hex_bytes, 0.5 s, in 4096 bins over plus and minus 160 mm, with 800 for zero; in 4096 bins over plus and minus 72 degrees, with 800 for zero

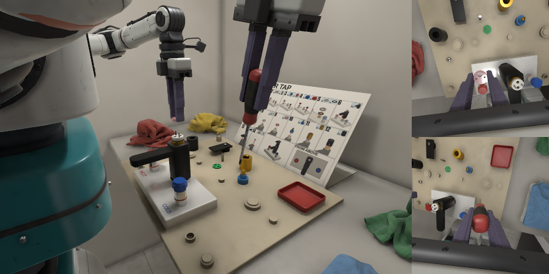R 85 79 390, -11 98 18, 52 21 -83, 29. L -91 178 634, 0 100 0, 53 0 -85, 30. Base. Camera 382, -1 36 93, 100 2 0

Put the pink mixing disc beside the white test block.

800800800800800800FF58ED5D0A3C7FA7FC802FEF800800800
